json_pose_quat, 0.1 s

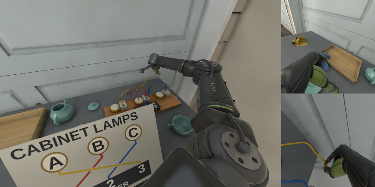R 552 -633 131, -17 -53 -83, 90 -42 9, 1, tips 13 34 124, 16 56 126, 6 44 66, -10 42 59, -22 41 54. L 479 398 225, 43 -55 -72, -77 -63 2, 64, tips 15 7 124, 15 -100 125, 6 -43 74, -10 -40 66, -21 -39 59. Base. Head -40 40. Camera 87 -55 524, 59 -49 -64, -64 -77 0
{"right": {"position": [0.552, -0.633, 0.131], "rotation": [0.189, 0.815, 0.502, -0.221], "gripper": 0.001, "thumb": [0.013, 0.034, 0.124], "index": [0.016, 0.056, 0.126], "middle": [0.006, 0.044, 0.066], "ring": [-0.010, 0.042, 0.059], "little": [-0.022, 0.041, 0.054]}, "left": {"position": [0.479, 0.398, 0.225], "rotation": [0.167, 0.839, -0.395, 0.336], "gripper": 0.064, "thumb": [0.015, 0.007, 0.124], "index": [0.015, -0.100, 0.125], "middle": [0.006, -0.043, 0.074], "ring": [-0.010, -0.040, 0.066], "little": [-0.021, -0.039, 0.059]}, "base": [0.000, 0.000, 0.000], "head": [-0.698, 0.699]}

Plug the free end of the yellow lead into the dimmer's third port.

{"right": {"position": [0.520, -0.615, 0.151], "rotation": [0.144, 0.833, 0.511, -0.159], "gripper": 0.000, "thumb": [0.014, 0.042, 0.122], "index": [0.017, 0.047, 0.123], "little": [-0.021, 0.041, 0.054]}, "left": {"thumb": [0.014, 0.008, 0.124], "index": [0.015, -0.101, 0.125]}}
